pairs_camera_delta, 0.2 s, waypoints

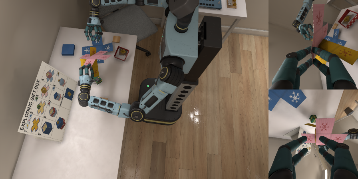R -265 -327 1295, -10 97 24, 86 20 -47, 30, tips 19 -23 131, 19 23 131, -19 23 131, -19 -23 131. L -284 -138 1219, -3 -87 49, 32 45 83, 0, tips 19 3 129, 19 -7 131, -19 -5 130, -19 5 130. Base. Camera 2118, 2 -37 -93

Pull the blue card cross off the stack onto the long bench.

R: position x=+0 y=+5 z=-9 rotation rx=-1.0 ry=-1.9 rz=-2.4 grip=-1 index index_x=+0 index_y=+0 index_z=+0 middle middle_x=+0 middle_y=+0 middle_z=+0 ring ring_x=+0 ring_y=+0 ring_z=+0 | L: position x=+1 y=+0 z=+0 thumb thumb_x=+0 thumb_y=-22 thumb_z=-15 index index_x=+0 index_y=+36 index_z=-29 middle middle_x=+0 middle_y=+34 middle_z=-28 ring ring_x=+0 ring_y=-30 ring_z=-21 | base forward=+0 left=+0 turn_left=+0.0
